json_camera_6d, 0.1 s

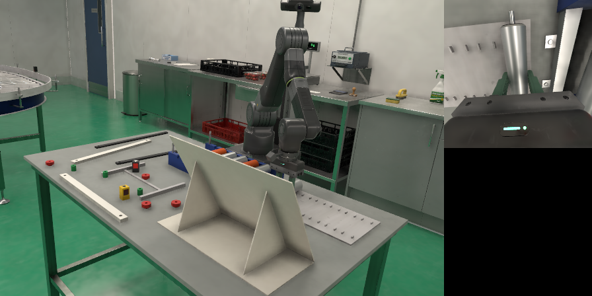R 218 151 1320, -6 95 31, -70 -26 66, 39. Base. Camera 569, 6 -95 -31
{"arm": {"position": [0.218, 0.151, 1.320], "rotation": [-0.709, 0.182, -0.681, -0.702, -0.262, 0.662], "gripper": 0.039}, "base": [0.000, 0.000, 0.000]}

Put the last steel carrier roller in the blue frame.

{"arm": {"position": [0.218, 0.121, 1.312], "rotation": [-0.709, 0.180, -0.682, -0.703, -0.259, 0.663], "gripper": 0.024}, "base": [0.000, 0.000, 0.000]}
